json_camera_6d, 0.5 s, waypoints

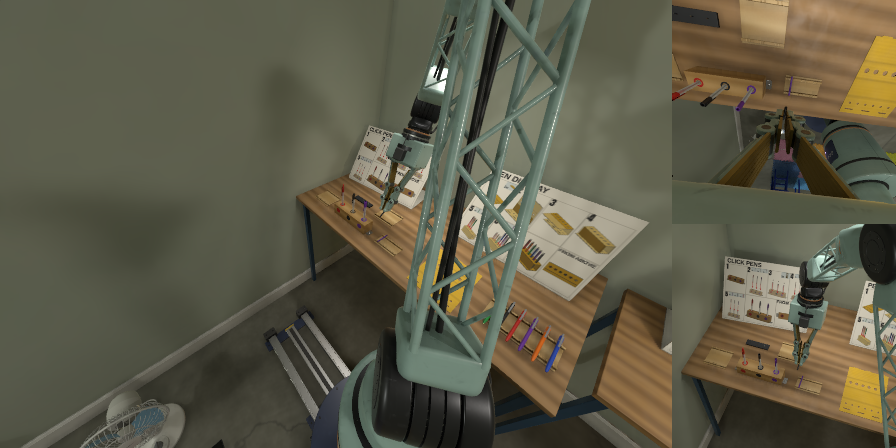R 187 -70 829, -27 84 47, 63 52 -58, 4. Camera 684, 0 -74 -67
{"arm": {"position": [0.187, -0.070, 0.829], "rotation": [0.730, -0.139, 0.669, 0.629, 0.521, -0.577], "gripper": 0.004}}

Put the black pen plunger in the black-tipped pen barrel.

{"arm": {"position": [0.146, -0.113, 0.836], "rotation": [0.776, -0.433, 0.459, 0.631, 0.519, -0.577], "gripper": 0.000}}
